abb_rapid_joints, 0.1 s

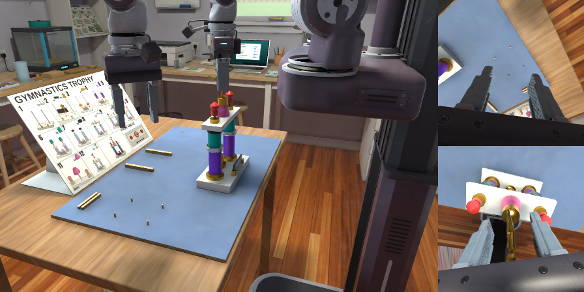R joints -36 9 31 113 0 27 -167, 310 -8 283, 0 0 -100, 38 -92 0, 54. L joints 18 16 28 108 0 28 -63, 381 293 275, 0 0 -100, 71 70 0, 53. Torso joints 805. Base. Camera 40 790 471, 30 -86 -40, -94 -33 0
T_ROB_R: MoveAbsJ [-35.8,9.4,31.0,112.8,0.1,26.9,-166.9], vmax, fine, tool0;
T_ROB_R: g_MoveTo 53.7;
T_ROB_L: MoveAbsJ [17.8,15.6,28.3,107.9,-0.1,28.2,-63.0], vmax, fine, tool0;
T_ROB_L: g_MoveTo 52.7;
Set_torso [804.6];
Set_base [0.0,0.0,0.0];

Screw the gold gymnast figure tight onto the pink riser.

T_ROB_R: MoveAbsJ [-35.7,9.4,30.9,112.8,0.2,27.1,-167.0], vmax, fine, tool0;
T_ROB_R: g_MoveTo 87.4;
Set_base [0.0,-0.1,0.0];
